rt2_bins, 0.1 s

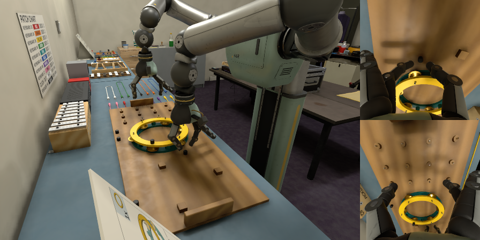R 506 -192 938, 0 0 -100, -100 9 0, 100, tips 0 -60 145, 23 100 131, 0 58 147, -23 103 129. L 496 163 870, -3 0 -100, 100 8 -3, 26, tips 0 22 145, 23 -98 133, 0 -21 147, -23 -100 132. Base. Camera 769 685 1239, -39 -81 -43, -90 44 0

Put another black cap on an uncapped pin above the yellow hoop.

0 128 128 128 128 128 128 52 128 128 128 128 128 128 128 128 128 128 128 128 128 128 127 128 128 128 203 128 128 128 128 128 128 128 128 128 128 128 128 128 128 128
